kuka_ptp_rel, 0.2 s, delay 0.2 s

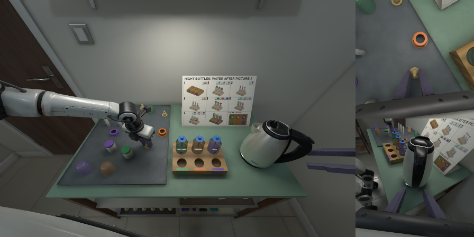R joints 80 81 -98 72 -36 69 -94, 470 -437 129, 28 67 -68, 92 -38 0, 55. L joints 95 51 -120 108 -104 58 52, 465 247 27, 17 -3 -98, -17 -99 0, 25. Torso joints 383. Base. Head 12 44. Camera 150 17 556, 70 15 -69, 21 -98 0

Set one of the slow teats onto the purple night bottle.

L: PTP_REL {A1 1.56, A2 0.53, A3 0.86, A4 1.06, A5 1.38, A6 1.75, A7 -0.34}
L: GRIP(23.1)
